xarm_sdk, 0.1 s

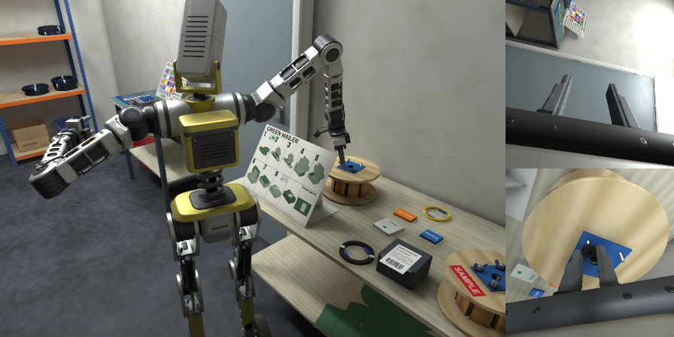R 35 -582 956, -11 -21 -97, 89 -45 0, 20. L 419 394 1129, 91 -41 0, 0 0 100, 50. Base. Camera -1119 223 1620, 84 -29 -46, -34 -94 -2
right.set_servo_cartesian([34.8, -582.4, 956.0, -180.0, 14.0, 62.9])
right.set_gripper_position(152)
left.set_servo_cartesian([418.6, 393.7, 1128.6, 90.1, 0.0, 66.1])
left.set_gripper_position(385)
base.move(0.0, 0.0, 0.0)

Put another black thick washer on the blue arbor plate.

right.set_servo_cartesian([34.8, -582.4, 954.5, -180.0, 14.0, 62.9])
right.set_gripper_position(0)
left.set_servo_cartesian([418.5, 393.6, 1128.4, 90.1, 0.0, 66.1])
